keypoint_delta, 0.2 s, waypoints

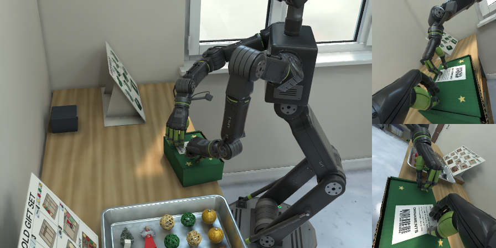R 5 895 1377, 4 100 -9, -29 -7 -95, 22, tips 9 21 126, 21 57 125, 4 57 126, -13 58 122, -28 60 110. L 56 893 1276, -20 92 34, 72 37 -58, 6, tips 13 -35 126, 23 -56 125, 6 -56 125, -10 -40 66, -22 -39 60. Base. Camera 1791, 1 51 86, 100 -2 0

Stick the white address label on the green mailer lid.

R509505485496498475508501516t521525494i500501500m500500500r500500500l500500500 L500505500503502497496497503t500505500i500500500m500500500r500500500l501500500 B500500500
